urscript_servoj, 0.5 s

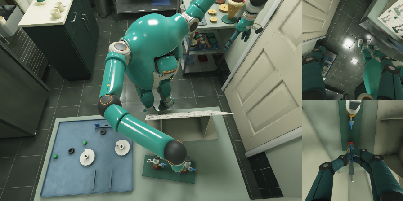R joints 92 58 -70 62 101 -89 -119, 591 -284 216, 6 15 -99, -81 59 4, 0, tips 0 -9 144, 12 6 146, -12 8 146. L joints 9 132 21 115 -44 88 -56, 300 321 360, 0 0 -100, 0 -100 0, 126, tips 0 75 145, 12 -74 147, -12 -74 147. Torso joints 484. Base. Camera 636 -428 939, -44 26 -86, 56 83 -3
servoj([1.5977, 1.0134, -1.2155, 1.0862, 1.7588, -1.5598, -2.0820]) # right
rq_move(255) # right
set_thumb([0.000, -0.009, 0.144]) # right
set_index([0.012, 0.006, 0.146]) # right
set_middle([-0.012, 0.008, 0.146]) # right
servoj([0.1545, 2.3121, 0.3579, 2.0092, -0.7592, 1.5293, -0.9719]) # left
rq_move(0) # left
set_thumb([0.000, 0.075, 0.145]) # left
set_index([0.012, -0.074, 0.147]) # left
set_middle([-0.012, -0.074, 0.147]) # left
set_torso([0.484])
set_base([0.000, 0.000, 0.0000])

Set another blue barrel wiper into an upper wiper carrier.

servoj([1.5899, 1.0105, -1.2153, 1.0886, 1.7551, -1.5521, -2.0791]) # right
set_thumb([0.000, 0.000, 0.140]) # right
set_index([0.012, 0.000, 0.144]) # right
set_middle([-0.012, -0.004, 0.140]) # right
